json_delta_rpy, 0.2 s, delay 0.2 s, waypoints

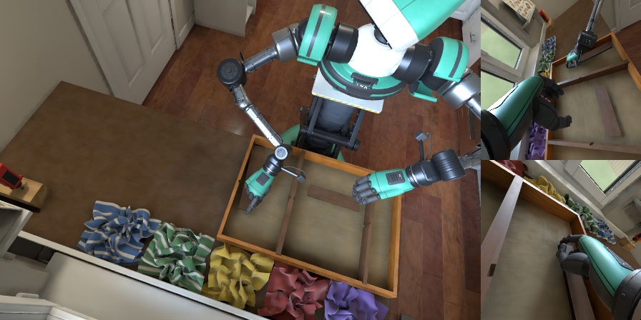R 535 -228 737, 12 -6 -99, 90 -41 14, 0, tips 33 78 95, 29 109 122, 5 40 64, -10 37 59, -22 37 55. L 495 81 983, 0 0 -100, -34 94 0, 49, tips 15 -15 124, 21 -79 125, 4 -79 125, -12 -80 122, -28 -82 109. Base. Camera 943 -235 1764, -47 -8 -88, -30 95 7

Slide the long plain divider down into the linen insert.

{"right": {"position": {"x": -3.0, "y": 1.4, "z": 0.3}, "rotation": {"roll": 0.1, "pitch": 0.3, "yaw": -0.5}, "thumb": {"thumb_x": 0.0, "thumb_y": -0.1, "thumb_z": 0.0}, "index": {"index_x": 0.3, "index_y": -1.5, "index_z": 0.6}, "middle": {"middle_x": -0.1, "middle_y": 0.4, "middle_z": 0.0}, "ring": {"ring_x": -0.3, "ring_y": 0.1, "ring_z": 0.4}, "little": {"little_x": 0.1, "little_y": -0.1, "little_z": 0.4}}, "left": {"rotation": {"roll": 0.0, "pitch": 0.0, "yaw": -0.6}, "thumb": {"thumb_x": -0.3, "thumb_y": 0.4, "thumb_z": 0.1}, "index": {"index_x": 0.0, "index_y": 0.4, "index_z": 0.1}, "middle": {"middle_x": -0.1, "middle_y": 0.0, "middle_z": 0.3}, "ring": {"ring_x": 0.0, "ring_y": 0.2, "ring_z": 0.0}, "little": {"little_x": -0.1, "little_y": -0.9, "little_z": 0.0}}, "base": {"forward": 0.3, "left": -0.5, "turn_left": -0.1}}
